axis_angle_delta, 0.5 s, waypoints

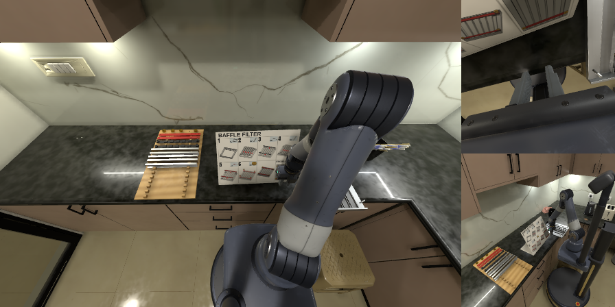R 371 -109 107, -2 0 -100, 2 -100 0, 27. Base. Head 0 52. Camera 16 153 787, 62 0 -78, 0 -100 0

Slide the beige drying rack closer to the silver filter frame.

position: 2.5 20.1 0.6; rotation: 0.70 -0.72 0.02 0.7
base: 0.0 0.0 0.0
head: 0.0 -0.1
